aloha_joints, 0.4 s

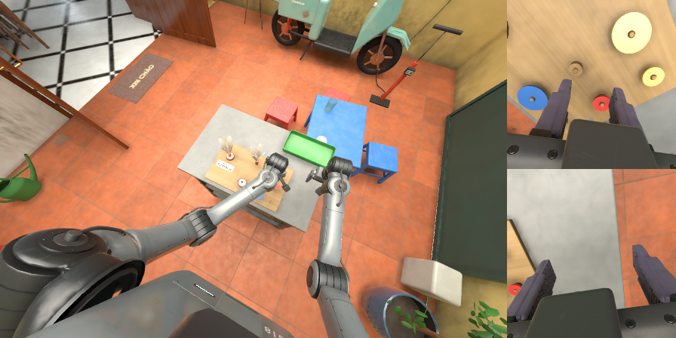R joints 21 -4 -11 74 3 -96 8, 548 -150 99, 0 0 -100, 0 -100 0, 94. L joints 14 -6 -27 77 23 -93 50, 478 56 63, 0 0 -100, 71 -71 0, 47. Torso joints 501. Camera 210 25 868, 32 16 -93, 45 -90 0
[0.250, -0.109, -0.475, 1.344, 0.400, -1.624, 0.872, 0.50, 0.373, -0.067, -0.189, 1.298, 0.058, -1.677, 0.143, 1.00, 0.501]

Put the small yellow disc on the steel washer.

[0.388, -0.204, -0.434, 1.111, 0.376, -1.546, 0.886, 0.50, 0.372, -0.068, -0.188, 1.298, 0.058, -1.677, 0.142, 1.00, 0.501]
